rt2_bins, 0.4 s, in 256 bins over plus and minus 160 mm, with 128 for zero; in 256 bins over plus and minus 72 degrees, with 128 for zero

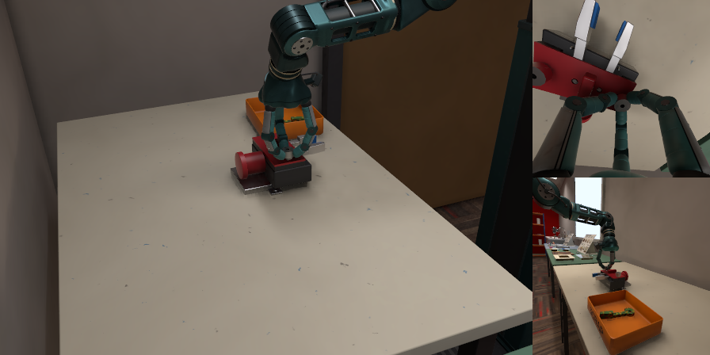R 504 -12 84, 1 12 -99, 1 99 12, 18, tips 0 -16 151, 16 9 151, -15 9 151. Base. Camera 782 850 535, -23 -84 -49, -96 28 -3

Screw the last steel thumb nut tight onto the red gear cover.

0 128 128 128 132 128 45 251 128 129 128 127 128 127 129 128 127 128 128 128
